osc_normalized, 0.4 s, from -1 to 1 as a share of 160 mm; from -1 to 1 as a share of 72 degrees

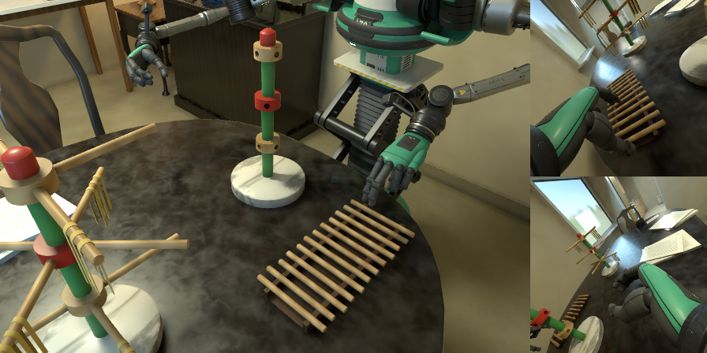R 638 -249 220, -11 96 -27, 99 11 1, 30, tips 15 24 124, 24 69 126, 6 69 125, -10 40 67, -21 39 59. L 429 339 94, 26 2 -97, -96 -11 -26, 87, tips 15 5 124, 23 -95 126, 6 -99 125, -10 -40 66, -21 -39 59. Base. Camera 1019 674 627, -50 -61 -61, -78 63 0

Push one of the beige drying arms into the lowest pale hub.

[0.000, 0.000, 0.000, 0.000, 0.000, 0.000, 0.38, 0.000, 0.000, 0.000, 0.000, 0.000, 0.000, 0.000, 0.000, 0.000, 0.000, 0.000, 0.000, 0.000, 0.000, 0.000, -0.095, -0.009, -0.208, 0.000, 0.000, 0.000, -0.02, 0.000, -0.104, 0.003, 0.005, 0.092, -0.001, 0.000, 0.091, 0.000, 0.000, 0.000, 0.000, 0.000, 0.000, 0.000, 0.000, 0.000, 0.000]
